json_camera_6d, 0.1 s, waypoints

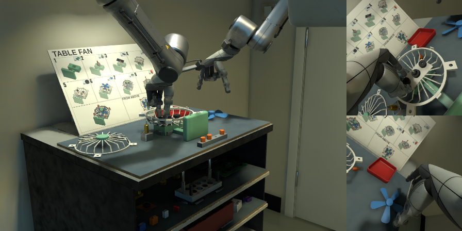R 141 -99 1314, 2 97 25, -73 -16 66, 74, tips 9 -10 133, 17 112 134, 6 47 80, -11 43 71. L -35 -1 1133, 0 97 25, 47 22 -86, 14, tips 15 -29 134, 17 -70 135, 7 -48 69, -12 -46 61. Camera 346, -2 -97 -25
{"right": {"position": [0.141, -0.099, 1.314], "rotation": [-0.679, 0.191, -0.709, -0.734, -0.155, 0.661], "gripper": 0.074, "thumb": [0.009, -0.010, 0.133], "index": [0.017, 0.112, 0.134], "middle": [0.006, 0.047, 0.080], "ring": [-0.011, 0.043, 0.071]}, "left": {"position": [-0.035, -0.001, 1.133], "rotation": [0.885, -0.115, 0.452, 0.466, 0.219, -0.857], "gripper": 0.014, "thumb": [0.015, -0.029, 0.134], "index": [0.017, -0.070, 0.135], "middle": [0.007, -0.048, 0.069], "ring": [-0.012, -0.046, 0.061]}}

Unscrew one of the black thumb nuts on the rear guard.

{"right": {"position": [0.141, -0.099, 1.314], "rotation": [-0.675, 0.193, -0.712, -0.738, -0.151, 0.658], "gripper": 0.073, "thumb": [0.009, -0.010, 0.133], "index": [0.017, 0.112, 0.134], "middle": [0.006, 0.047, 0.080], "ring": [-0.011, 0.044, 0.071]}, "left": {"position": [-0.035, 0.003, 1.131], "rotation": [0.997, -0.036, 0.075, 0.082, 0.244, -0.966], "gripper": 0.015, "thumb": [0.015, -0.028, 0.134], "index": [0.017, -0.070, 0.135], "middle": [0.006, -0.047, 0.077], "ring": [-0.010, -0.045, 0.069]}}
